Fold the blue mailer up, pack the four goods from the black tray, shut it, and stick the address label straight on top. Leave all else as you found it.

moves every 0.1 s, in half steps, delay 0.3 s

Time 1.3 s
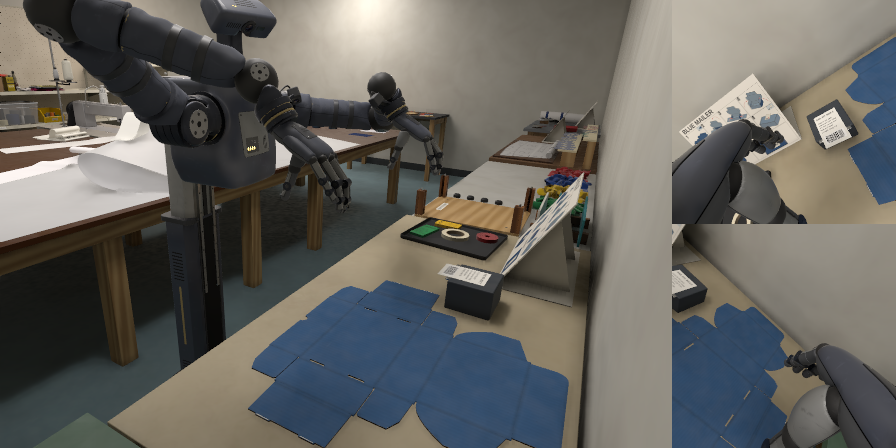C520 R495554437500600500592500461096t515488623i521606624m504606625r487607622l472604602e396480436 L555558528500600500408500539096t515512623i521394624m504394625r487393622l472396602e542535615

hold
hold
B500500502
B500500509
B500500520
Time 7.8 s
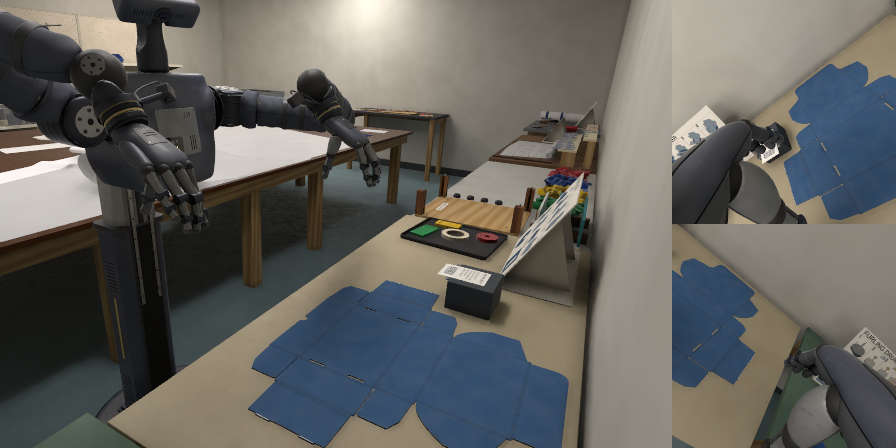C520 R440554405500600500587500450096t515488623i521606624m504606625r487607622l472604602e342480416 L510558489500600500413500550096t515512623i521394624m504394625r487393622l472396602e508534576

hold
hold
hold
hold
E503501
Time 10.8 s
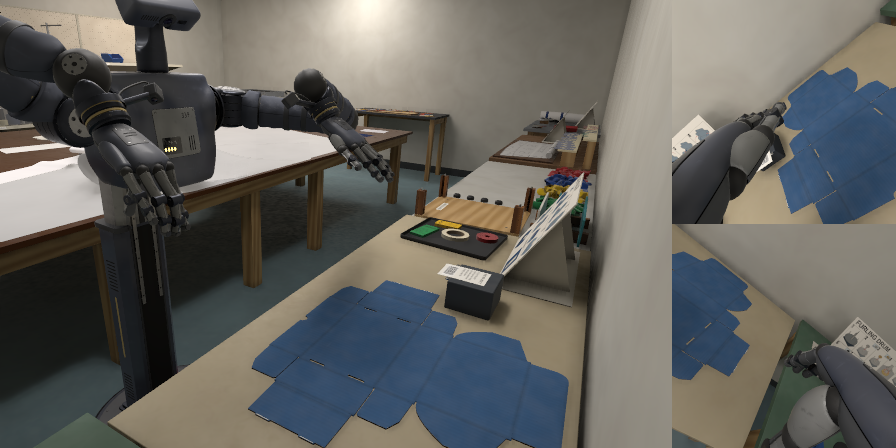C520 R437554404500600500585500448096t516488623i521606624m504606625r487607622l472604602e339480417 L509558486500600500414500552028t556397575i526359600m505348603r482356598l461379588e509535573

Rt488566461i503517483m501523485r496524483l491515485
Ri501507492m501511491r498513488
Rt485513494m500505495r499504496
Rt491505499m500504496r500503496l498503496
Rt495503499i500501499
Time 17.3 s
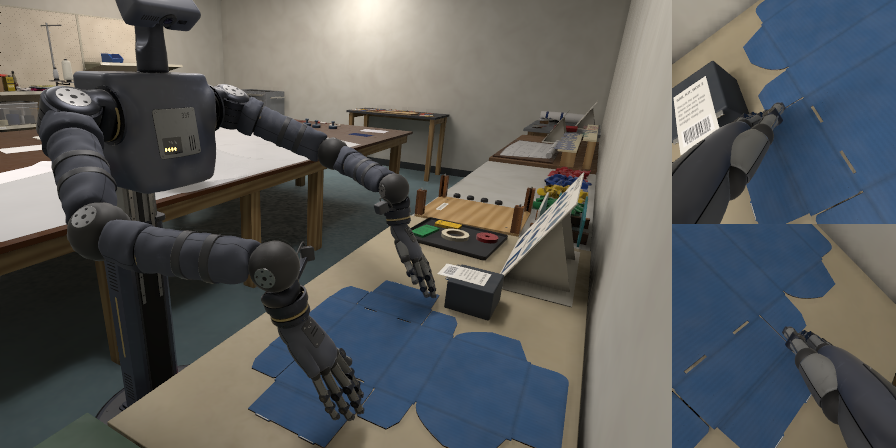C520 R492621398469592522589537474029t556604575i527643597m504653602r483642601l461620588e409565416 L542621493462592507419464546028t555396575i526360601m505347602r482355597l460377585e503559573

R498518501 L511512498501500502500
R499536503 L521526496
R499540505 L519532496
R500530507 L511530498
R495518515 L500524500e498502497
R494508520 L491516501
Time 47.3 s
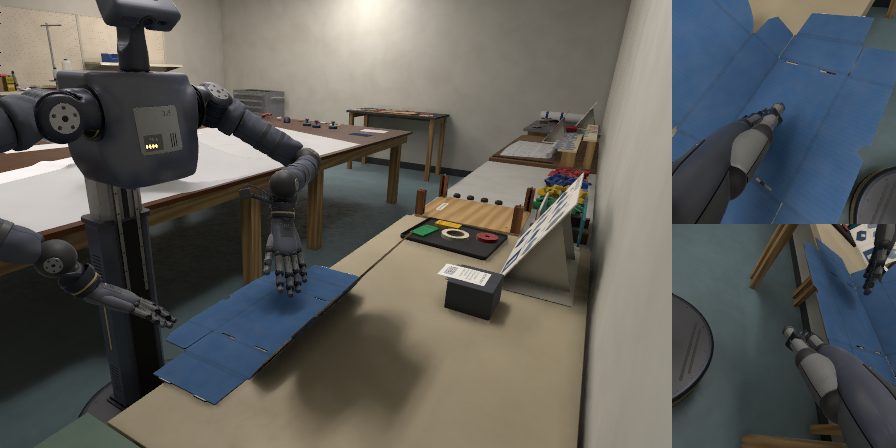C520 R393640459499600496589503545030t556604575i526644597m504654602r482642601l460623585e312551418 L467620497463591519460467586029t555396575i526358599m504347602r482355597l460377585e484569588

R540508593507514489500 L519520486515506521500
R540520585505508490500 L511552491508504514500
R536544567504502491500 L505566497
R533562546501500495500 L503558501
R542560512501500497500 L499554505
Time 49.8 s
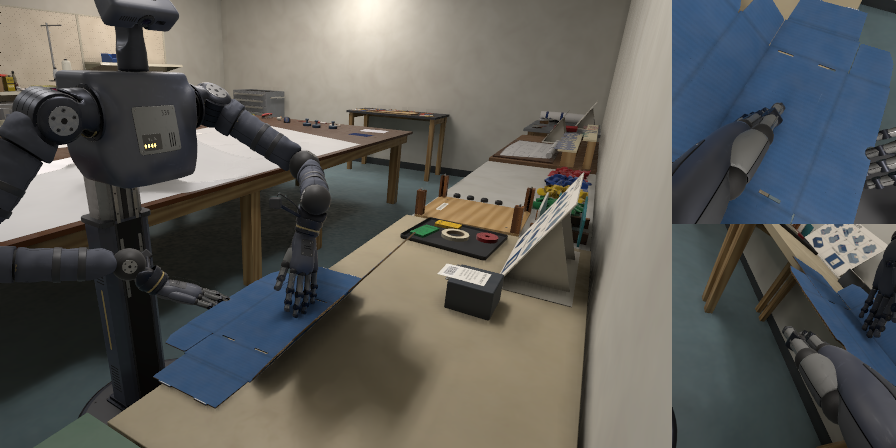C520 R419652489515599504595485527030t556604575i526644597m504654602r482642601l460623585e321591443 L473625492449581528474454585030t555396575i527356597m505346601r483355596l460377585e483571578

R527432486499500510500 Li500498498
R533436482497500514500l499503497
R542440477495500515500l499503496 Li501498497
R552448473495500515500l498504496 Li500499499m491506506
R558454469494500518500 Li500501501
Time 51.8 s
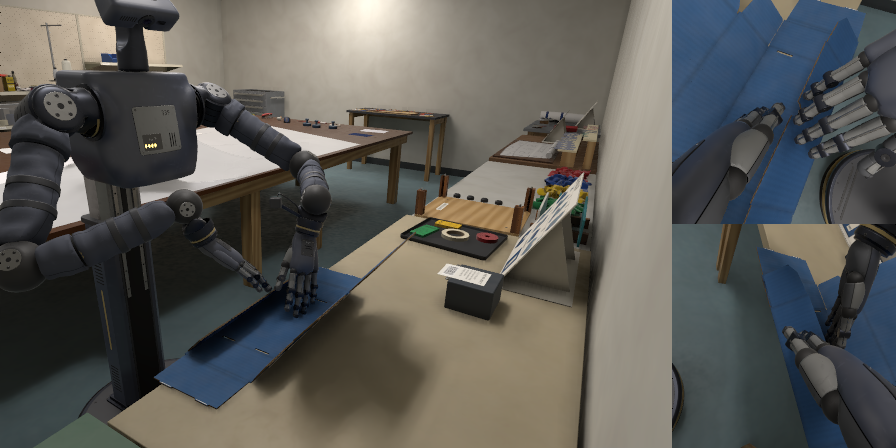C520 R439623476486599495595514528030t556604575i526644597m504654602r481647592l460623585e353591432 L473625492449581528474454585030t555396575i527357597m504346601r482355598l460377585e483571578

R437530496502500496500r501498504 Lr492509508
R425518469501500502500r502497506 Lm493507507r492505504
R424506441500502507500r501495508 Lm493506506r492504502
R432500419r498495507 Lr492503501
R446496411498504513500r501498503 Lr492503501
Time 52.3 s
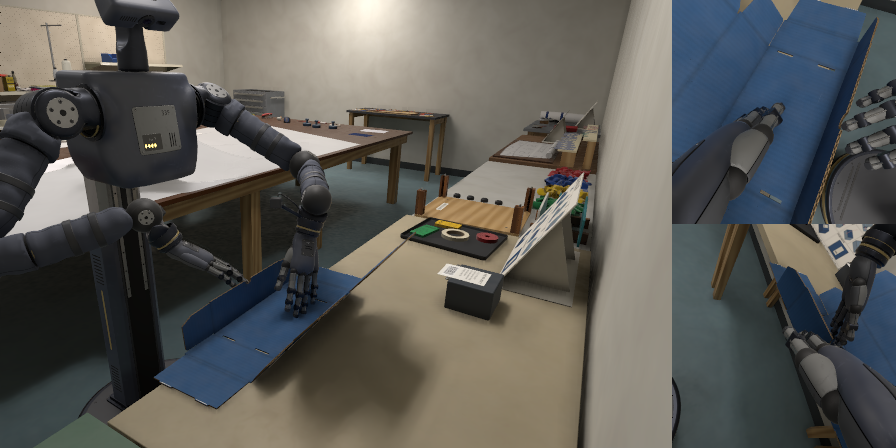C520 R422627479498600498596502529030t556604575i526644597m504654602r482651588l460623585e330584430 L473625491449581528474454585029t555396575i527357597m504347602r482357600l460377585e483571577

R454496406496510524500r501499502 Lr492503500
R464496407495514531500
R472496412495516534500 Lr492504501
R480498416493516535500 Lm493506506r492505503
R488500423494514532500
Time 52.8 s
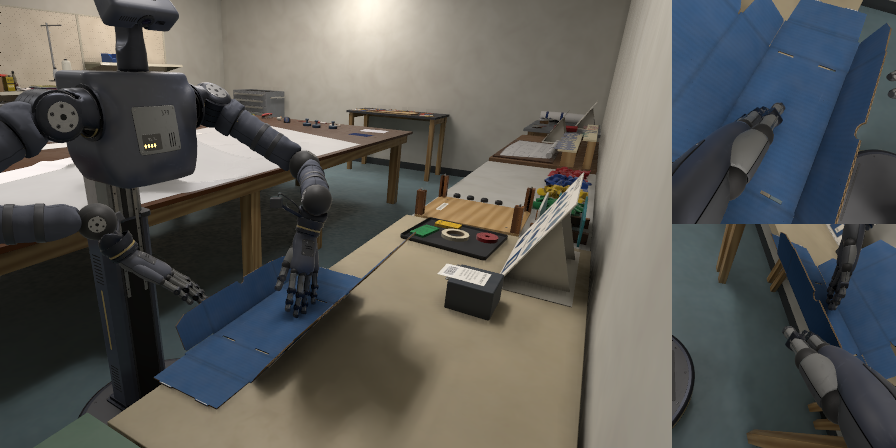C520 R405626460488599497596512525030t556604575i526644597m504654602r482645597l460623585e318562419 L473625491449581528474454585030t555396575i527357597m504347602r482356599l460377585e483571578

R515498428495510526500
R552496436498502515500 Lr493504503
R582488446498494508500 Lr493505504
R594474454498488508500 Lr493504504
R597464471497482511500 Lm492506507r493505505
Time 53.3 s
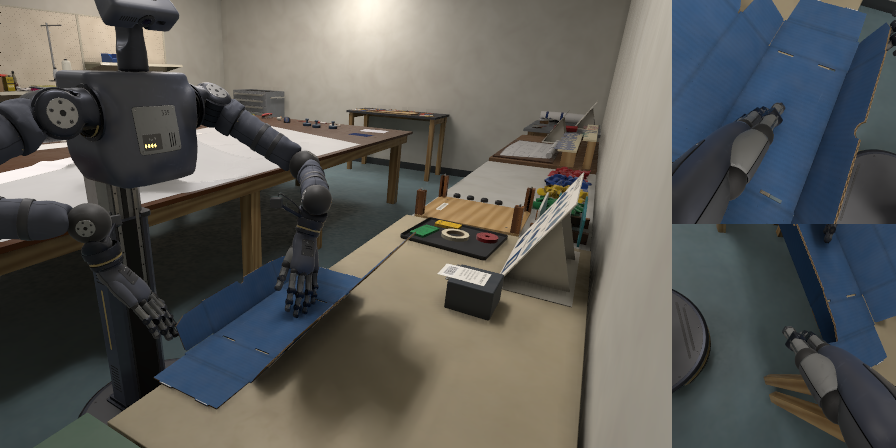C520 R400624437459591495591541511030t556604575i526644597m504654602r482645598l460623585e325560415 L473625492449581528474454585030t555396575i527357597m505346601r482355596l460377585e483571578

R601466492496476512500m500500499 Lr494505506
R592474517497470514500m500500499 Lm492506506
R576482536496466512500i501501499m500501499 Lm492510509
R549494557496466509500m500501499 Lm492506505r494506507
R517512578498468504500 Lm492506506r494505505
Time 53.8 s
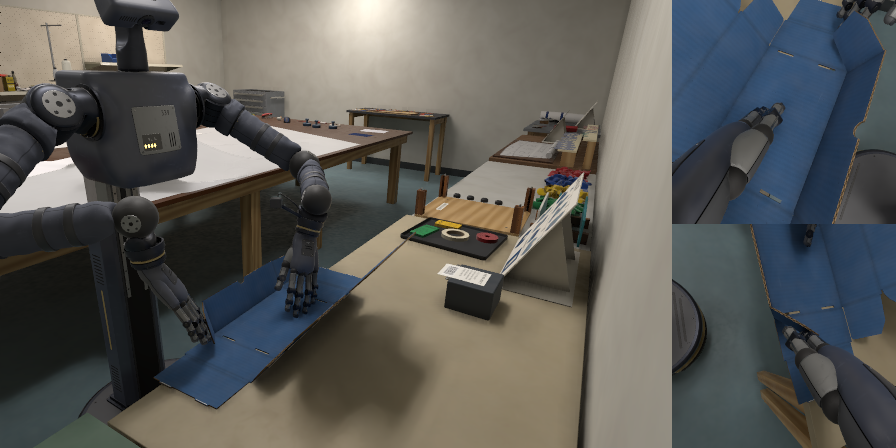C520 R424616430452587486584550524029t556604575i526643598m505653603r482645598l460623585e354572416 L473625492449581528474454585030t555396575i527357597m505347603r482355596l460377585e483571578

R491526578499476503500i501501499 Lm492505505r494506506
R479534557 Lm492505505r494505506
R482528532i502501498 Lm492504504
R493518511502500499500i502501498 Lr494505505
Ri502501499 Lm492504504r494504504
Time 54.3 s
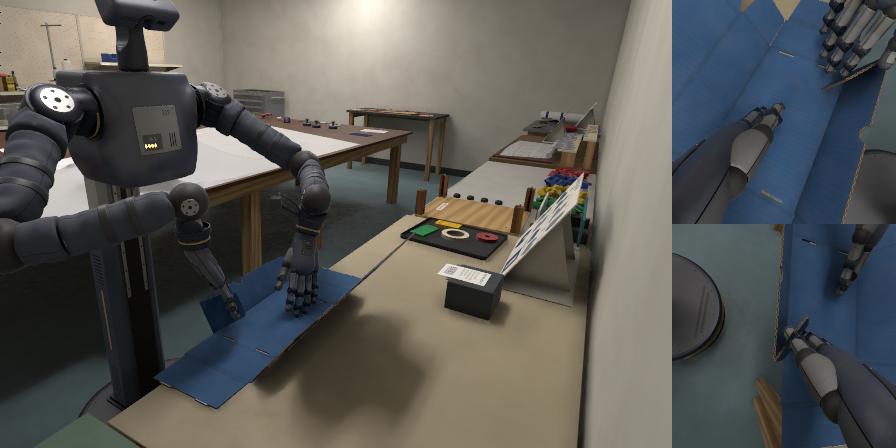C520 R429617447453583471571555543030t556604575i526644597m505654602r482645598l460623585e364577420 L473625492450582528473454585030t555396575i527357597m505347602r482355597l460377585e483571578

Ri503500499 Lm492504503
R513492483501500502500 Lr494504504
R523474460501504502500i503499500 Lm491505504
R517464443500514500500 Lm491506505r494505505
R497468437502524496500i500500501 Lm491506506
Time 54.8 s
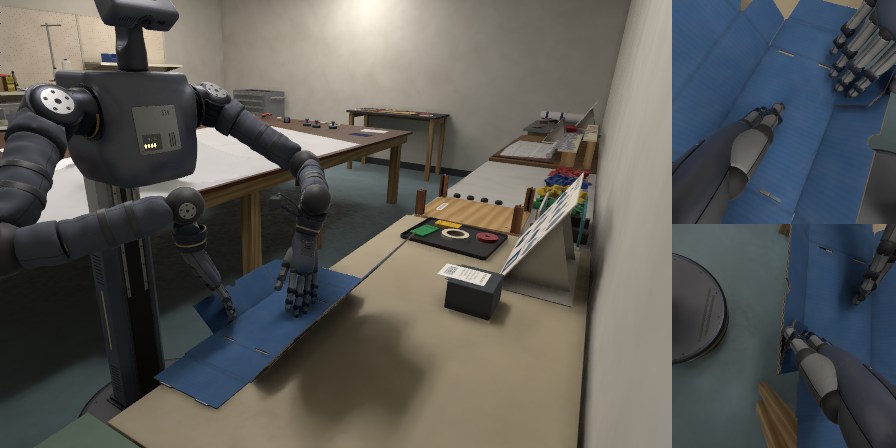C520 R427619450454584471572554543030t556604575i526644596m505654602r482645598l460623585e363578421 L473625492449581528473454585030t555396575i527357597m505346602r482355597l460377585e483571578

R474472438504526495500i499500501 Lm491507506
R460470442503520498500 Lm491507507
R461470451501512502500
R469474465i499500501
R482486478 Lm491507507
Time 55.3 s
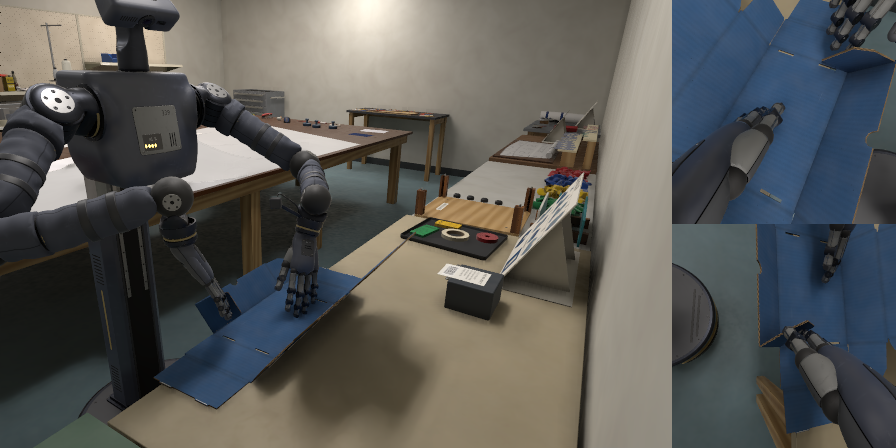C520 R425610437452586481580551531030t556604575i528644596m505654602r482645598l460623585e354570415 L473625492450582528473454585030t555396575i527357597m505346601r482355598l460377585e483571578

R495496489 Lr494505504
Lm491507507
Lr494505503
Lr495506505
Lr495507506
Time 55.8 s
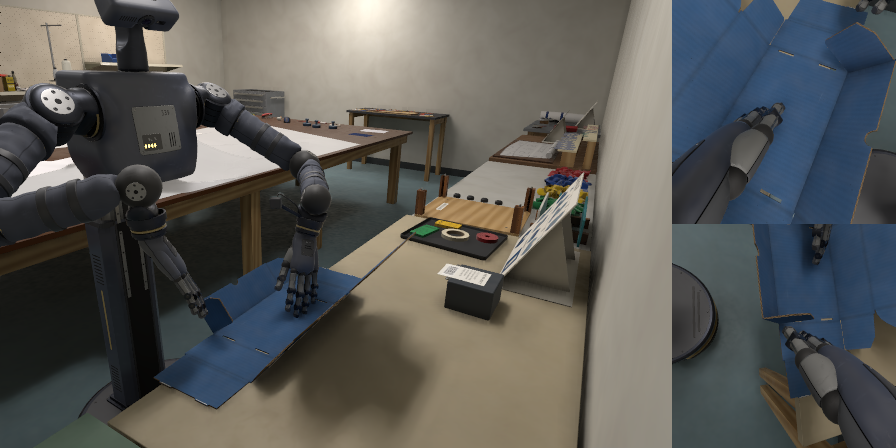C520 R417604431451586482581552529030t556604575i527644597m505654602r482645598l460623585e348566413 L473625492449581528473454585030t555396575i527357597m505346601r482355597l460377585e483571578

Lr494504504
R507506496
hold
hold
Lr495504505
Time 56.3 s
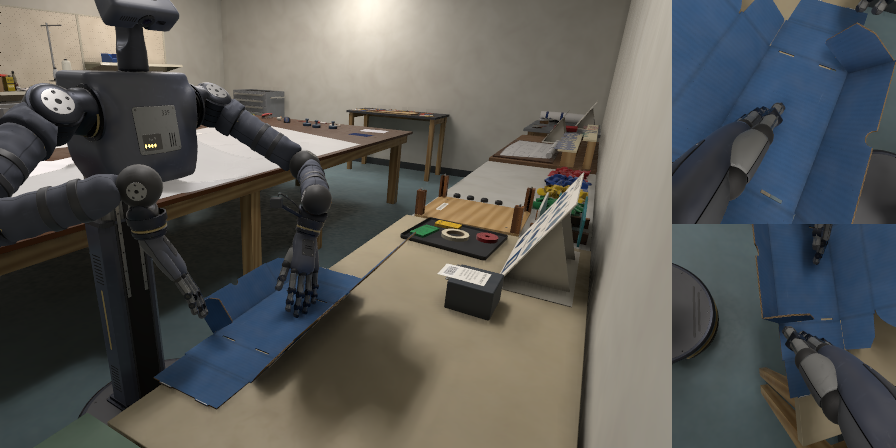C520 R418604431451585482580552529030t556604575i527644597m505654602r482645598l460623585e348566413 L473625492449581528473454585030t555396575i527357597m505347602r482355597l460377585e483571578

hold
R505506490 Lr495506506
R509514464501500497500
R513524433503498493500
R519532411505496492500 Lm490507507
R525538403505494490500 Lr495506506
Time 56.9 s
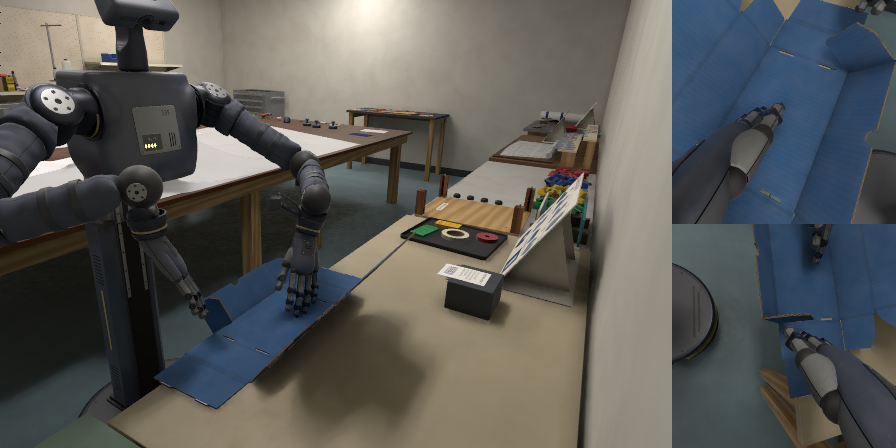C520 R418605430451586482581552529030t556604575i527644597m505654602r482645598l460623585e347566413 L473625492449582528473454585030t555396575i527357597m505347602r482355597l460377585e483571578

R536544401506494487500
R545548409506492487500 Lr495506507
R561552423506492487500 Lm490506506
R574554436505492485500 Lr495506506
R584554449505492485500 Lm490505505r495505505
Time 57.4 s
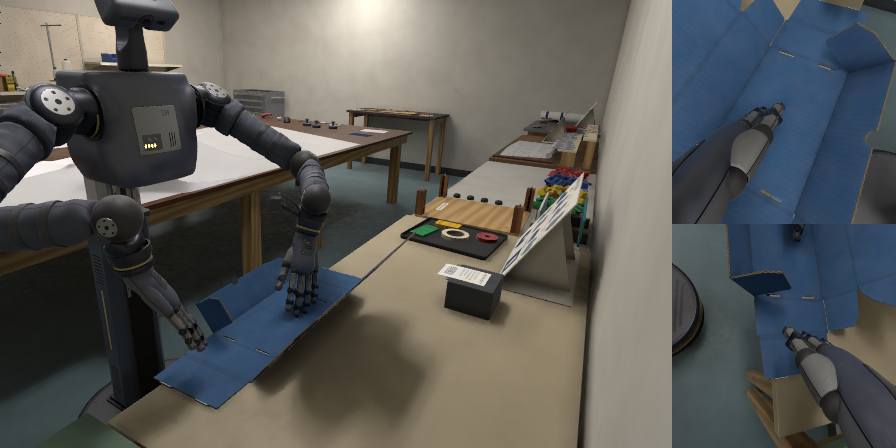C520 R423614406460591485584542534030t556604575i527644597m505654602r482645598l460623585e348566413 L473625492449582528473454585030t555396575i527357597m505347602r482355597l460377585e483571578

R592552458507490484500
R597550467507490484500 Lr495505505
R598550476505492485500 Lr495505504
R590552501504494488500
R573546528502494492500 Lr495506505
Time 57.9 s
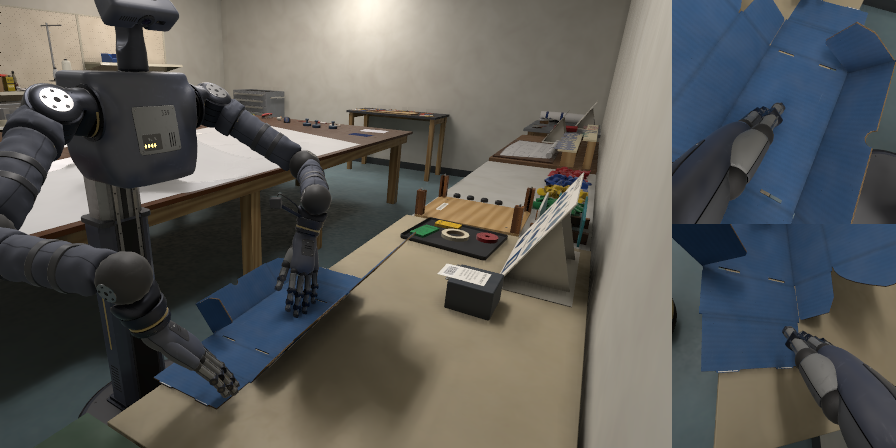C520 R441626393473595488586530542030t556604575i527644597m505654602r482645598l460623585e364571416 L473625492449582528473454585030t555396575i527357597m505347602r482355597l460377585e483571578

R530508542497496502500 Lm490506504r495506506
R486474546490498515500e458502486 Lr495507507
R462448545487504524500m501497504 Lm490505503
R456438543488510526500i500497502 Lm490506505r495507507
R468450543492520521500m500500501 Lm490507506
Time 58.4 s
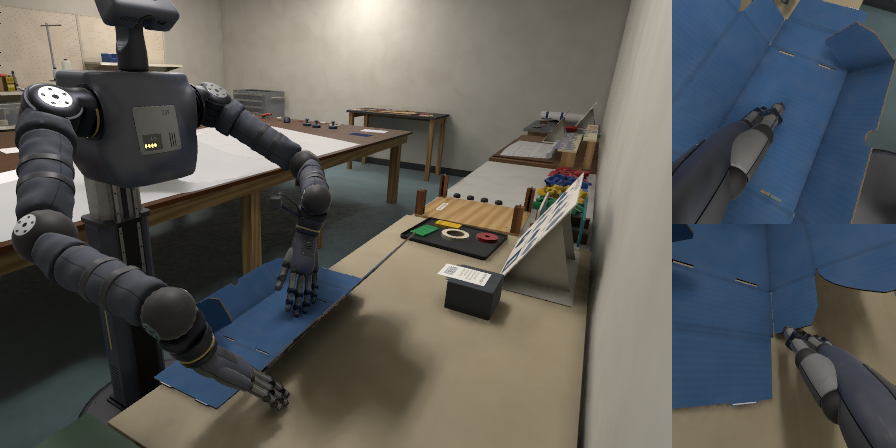C520 R458633397480597489585523547031t556604575i527644597m504655600r482645598l460623585e378572421 L473625492449581528473454585030t555396575i527357597m505347602r482355597l460377585e483571578

R481466546494530518500i501500499
R490472548496534516500i502503496
R495472550497534518500
R499472552497532518500
R505476558499530517500
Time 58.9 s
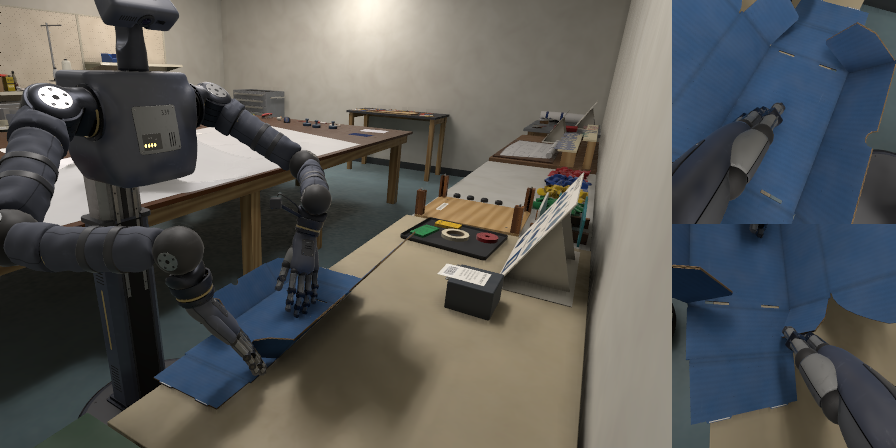C520 R448619409460591485586542529028t556604575i526641599m504654602r482645598l460623585e370571417 L473625491450582528473454585029t555396575i527357597m504347602r482356598l460377585e483571578

R522484571500524512500
R541496583500514504500i500501499
R559518579501506495500
R570534561503502489500 Lm490507507
R557536540503506489500
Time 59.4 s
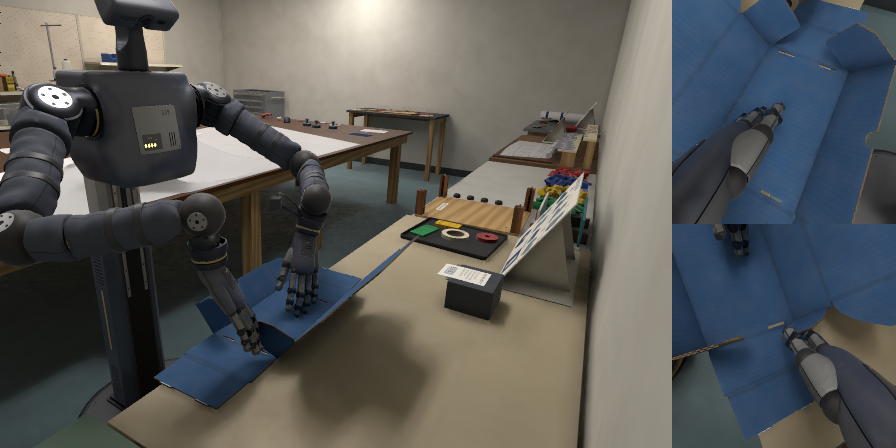C520 R448612427447585496584553505029t556604575i527643597m504653602r482645598l460623585e378572421 L473625491450582528473454585029t555396575i527357597m504347602r482356598l460377585e483571578

R536530525501512490500i500501500m501498502
R515520510 Lm490506506
R507510500i500500501m501499500
Ri500499501 Lm490505506
R503504493m501503496 Lr496506507
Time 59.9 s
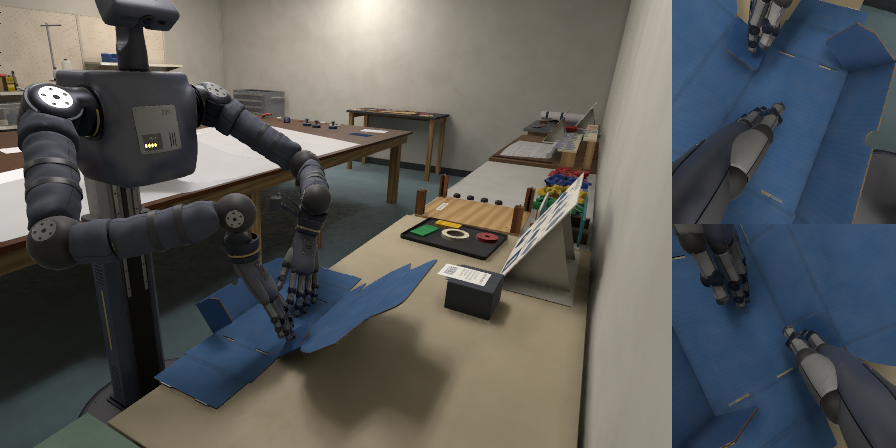C520 R461619440454589500589546499029t556604575i527644596m504651605r482645598l460623585e384577427 L473625491450582528473454585029t555396575i527357597m504347602r482356598l460377585e483571578

R491494485500490504500m501504495 Lm490505504
R478482471501482509500 Lm490509508
R465468451499486514500 Lm490508507r495505506
R459458433499494517500m500501499 Lm490505504r495506506
R466458429500498512500m500500501 Lm490505504
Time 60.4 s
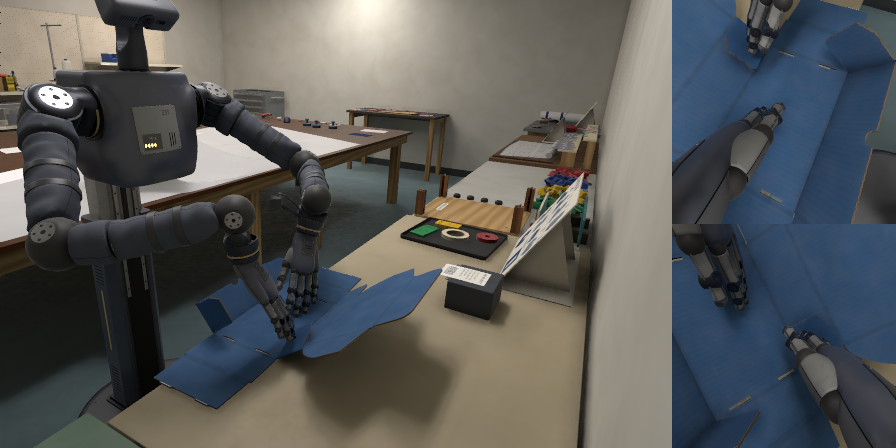C520 R459617439453588498588547503030t556604575i527643597m505653602r482645598l460623585e383575425 L473625492449581528473454585030t555396575i527357597m504346602r482355598l460377585e483571578

R478462434501502506500m499499502
R490472445502504503500
R500480458501506502500
R506492475 Lr496504503
hold
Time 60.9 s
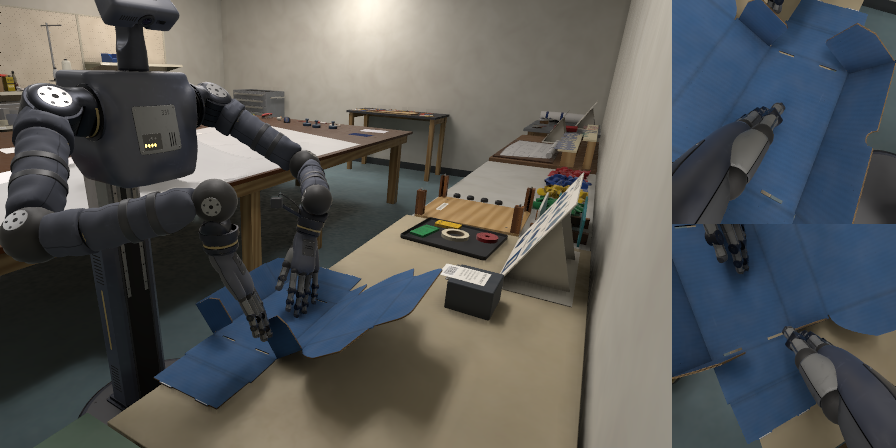C520 R449606423445584496583555506030t556604575i527643597m504654601r482645598l460623585e379568419 L473625491449581528474454585029t555396575i527357597m504347602r482357600l460377585e483571578

Lr496503502
R505504497500500500500 Lm490504504r496503502
Lr496503501
L498534513r496503501
L500518516r496502500
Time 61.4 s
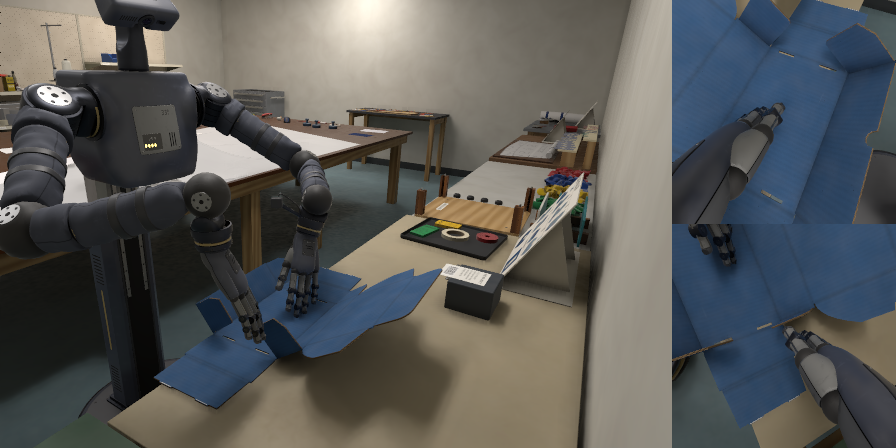C520 R448604419445584497584555505030t556604575i527643597m504654602r482645598l460623585e379567418 L473625492449581528474454585029t555396575i527357597m504347602r482357600l460377585e483571578

L500496523m490504503r496501499
L499470540523498512500m490504504r496500498
L489446556520498509500m493505504r497498496
R499498503 L471436567513498506500m501501501r501496495e516468546
R494500506 L451440574511500503500m507497498r503496496
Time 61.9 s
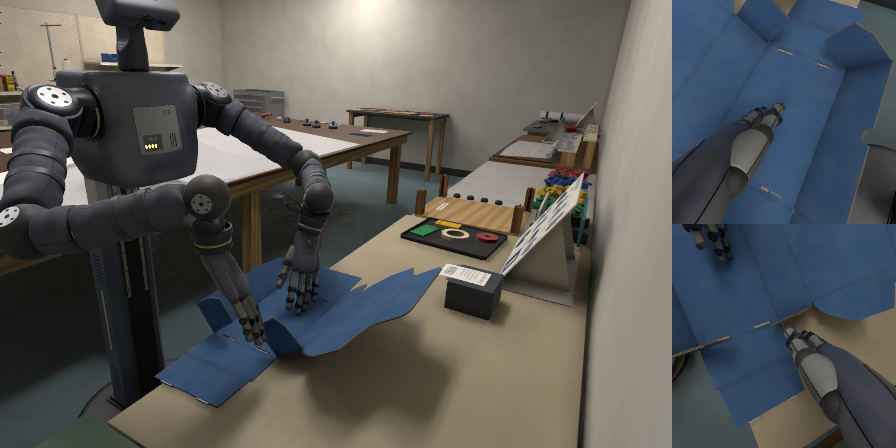C520 R449604418445584497583555505030t556604575i527643597m504654602r482645598l460623585e379567418 L473623494447578532475449583030t555396575i527357597m499347602r480358601l460377585e483570578

R475504525503500501500 L441450580511502503500m509496497
R456508550508500502500e459512494 L439454581511502503500r502497496
R446512573514502503500 L439458584510502501500r501497497
R451514588516502504500e462516500 L437460585512500500500m501500499
R481520596525502506500e492514507 L442464589514500501500
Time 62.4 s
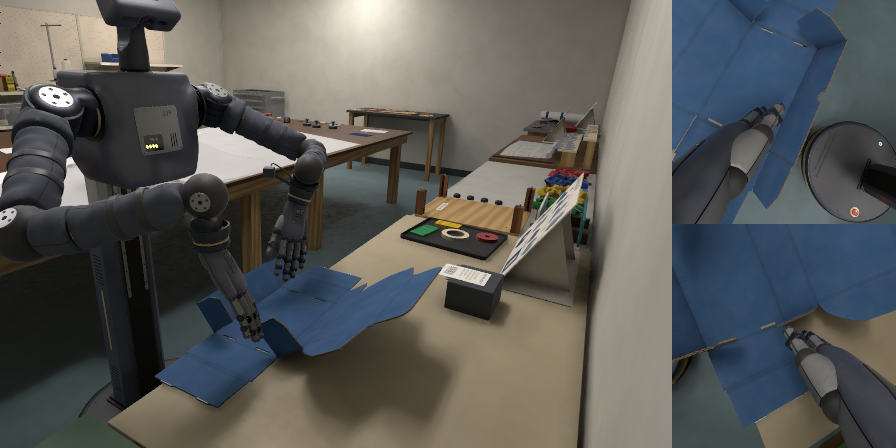C520 R444605424445583499583555506030t556604575i527643597m504654602r482645598l460623585e374569417 L462607516445573541477440576029t555396575i527357597m503347603r482355598l460377585e486563595

R518524592530504507500e529520520 L453472587516502500500m500501500r500501501
R558524580530504507500 L477496575522498494500m500501500r500502502
R580526562529504506500 L502522557524494485500m500496495
R565552538522502505500 L516550542516498476500
R535580519511502503500 L514568531506504471500
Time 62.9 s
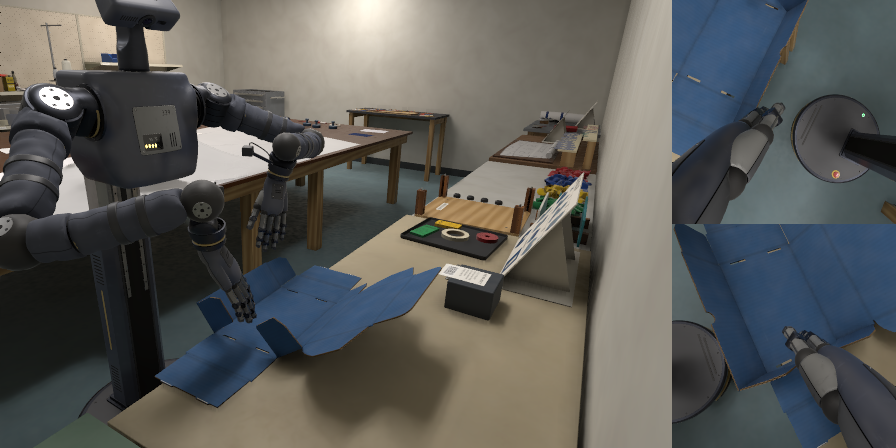C520 R444610449441579519581557517030t556604575i527643597m504654602r482645598l460623585e376574421 L449599539447568550475431567027t555396575i527357597m504352608r482355597l460377585e484557610

R511582507 L507568524493510469500
R501566502 L504558521482512471500m500501500
R495550499499500503500 L503550517474512473500m500497496
L506544510470512478500
R501538502 L510534505474510485500
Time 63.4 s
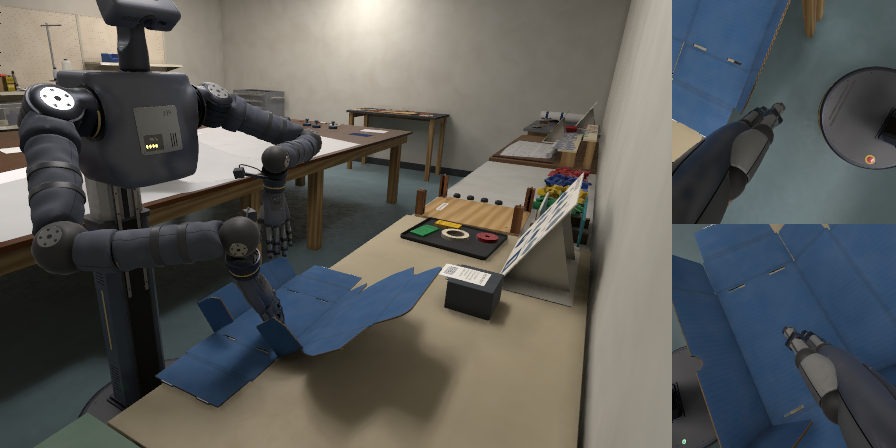C520 R454623454443577528582553521029t556604575i527643597m508653602r486644599l460623585e384579429 L452614547467579552460439568028t555396575i527357597m504351607r482355597l460377585e480559617

Rr495501499 L510524501480508491500
L506514499
Rm493499501r494500500 L503504498497502499500
Rm493498502r493500500
R495528499m492497503
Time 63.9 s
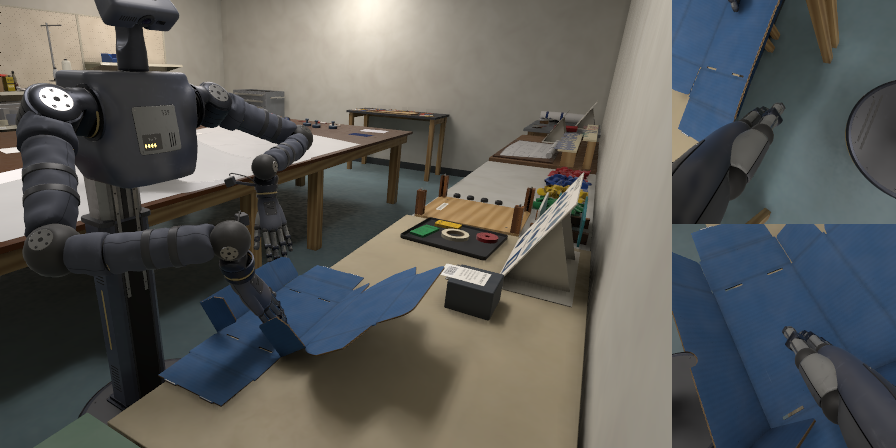C520 R454625455448580528585548520031t556604575i527643597m510655600r487647596l460623585e381580429 L453623549482591537459459582028t555396575i527357597m504350606r482355597l460377585e474558628

Rm492496504r492499500
Rm491497504r491499501
Rm490497504r491498501 L507504496
Rm490496504r491496503 L510506494
Rm489494506r490495504 L511506495
Rr490496503
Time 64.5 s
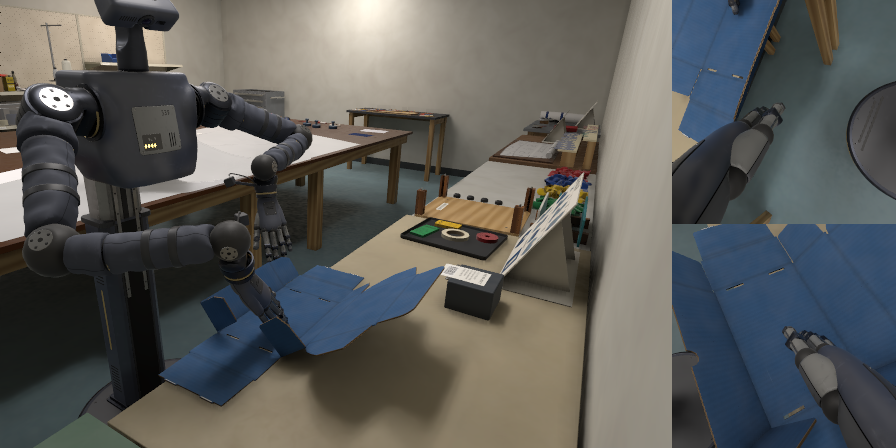C520 R454625455447580528585548521031t556604575i527643597m508656598r486647595l460623585e381581429 L453622549482591537460459582028t555396575i527357597m504350606r482355597l460377585e474558628

Rm489495505r490496503
Rm489495506r490496504
L507502496
Rm490494506r491495505 L520518495
L542538493
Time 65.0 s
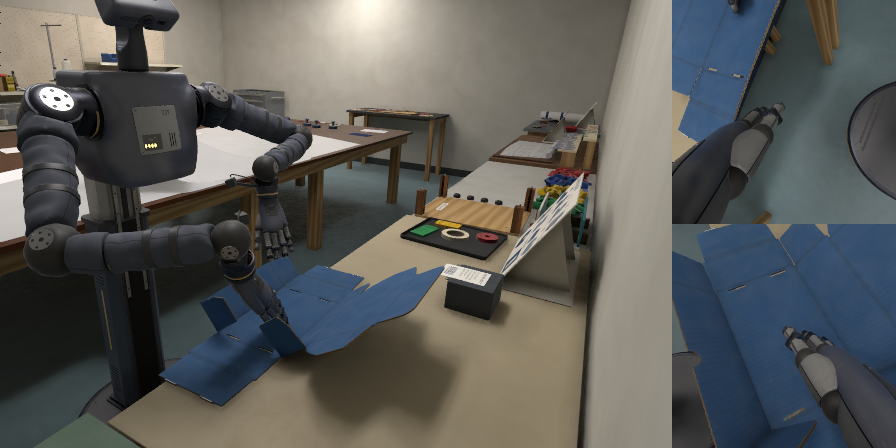C520 R455624455448581528585548522030t556604575i527643597m505655600r483646595l460623585e381580429 L454623549482591537460459582028t555396575i527357597m504350606r482355597l460377585e474558628

L561528484501502502500
Rm491493507r492495505 L576496470504504502500
L578464459504508502500e530484465
L572446454507514503500e537480454
Rr492495505 L561444442511520503500i500499499
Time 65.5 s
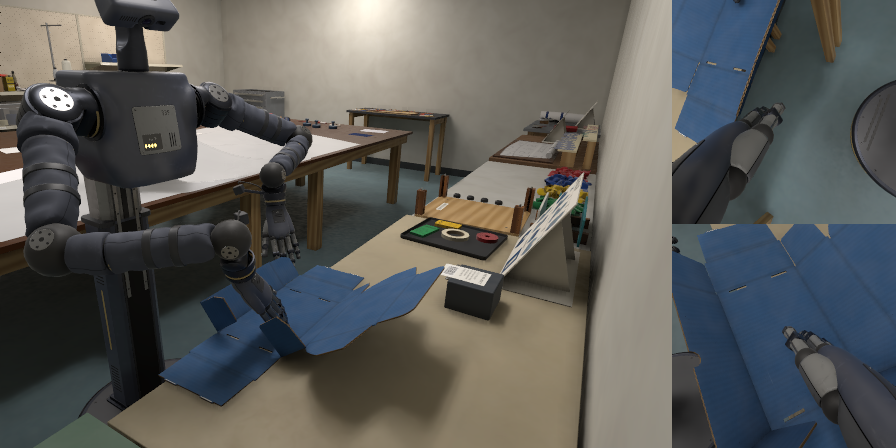C520 R455624455448581528585547522030t556604575i527643597m504654601r482645596l460623585e381580429 L463627547482591538461458582028t555396575i527357597m504350606r482355597l460377585e476558625

Rm492493507r493495505 L546450425512524504500m500496495
L526464416512528504500
L508480418514532503500m500501500
L481504427510532501500i501498498m500501500
L456526435504532500500m500496495
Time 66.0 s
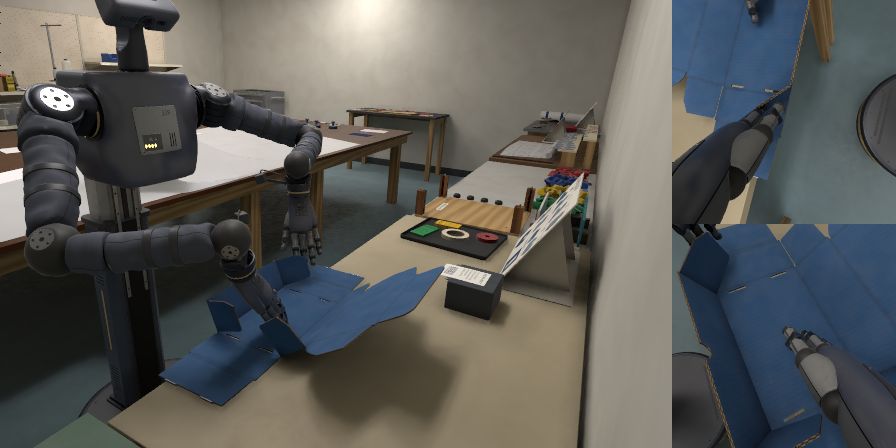C520 R455624455448581527585547522030t556604575i527643597m504654602r482645597l460623585e382581429 L478614532486587548476450583028t555396575i526358598m504350606r482355597l460377585e486556606

L448540457501522502500i501498497m500494493
L453540480501510502500i501501500
Rm492493507 L471530494500504500500i501500499
Lm500501500
Rm493493507r493496505 Li503500500
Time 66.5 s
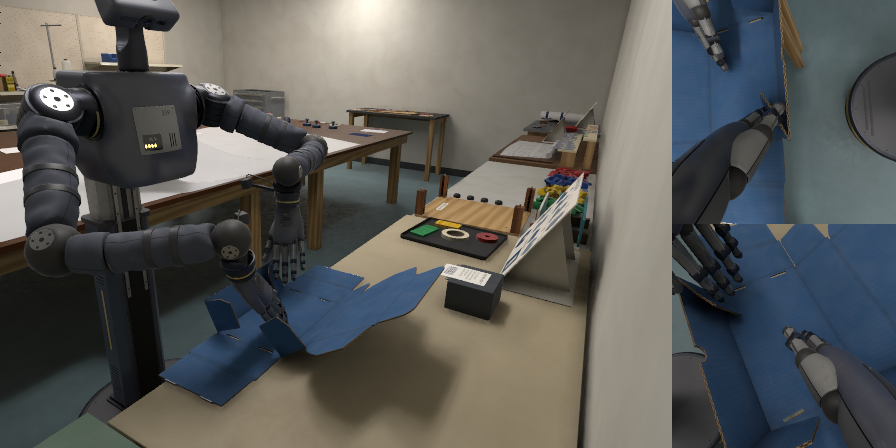C520 R455624455448581527585547522030t556604575i527643597m504654602r482645597l460623585e382581429 L469617517498583555498445583029t555396575i526356596m504350606r482355597l460377585e487562588

Rm493493506 L505504497501500502500m500496495
L522490498501498502500i503501501
L547470504501494502500
Rr494493507 L555462521498484501500i501501501
Rm493492508 L547468542496474500500i500500501
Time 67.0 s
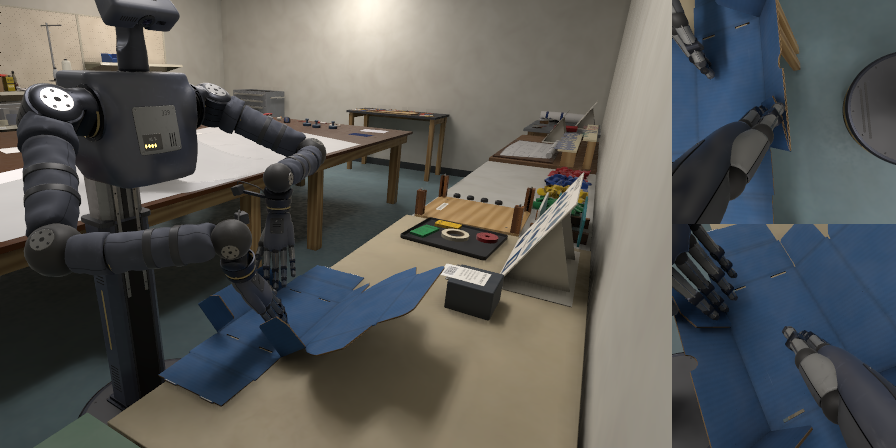C520 R455624455448581527585547522030t556604575i527643597m504654601r482645598l460623585e382581429 L466619517499584554498446584028t555396575i526356596m504351608r482355597l460377585e487562589

L533470557496474500500i499500501m500501500e496470578
Rm492492508r493493506 L522468564497482499500m500497496
Rr493497502 L515470556500490500500
L509476541
Rr493497502 L506486522
